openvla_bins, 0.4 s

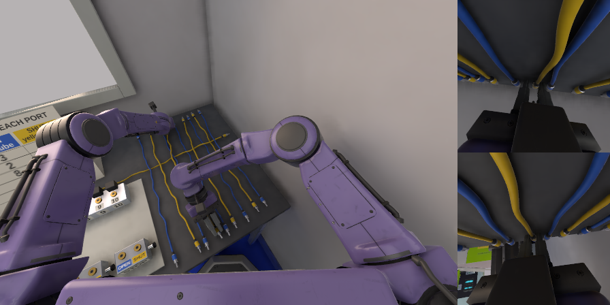R -42 257 570, 43 87 23, 80 -48 36, 12. L -318 -136 862, -22 -12 97, -95 25 -19, 20. Base. Camera 1488, 0 -60 -80

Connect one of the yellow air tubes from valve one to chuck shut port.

128 128 128 128 128 128 0 128 128 128 128 128 128 1 128 128 128
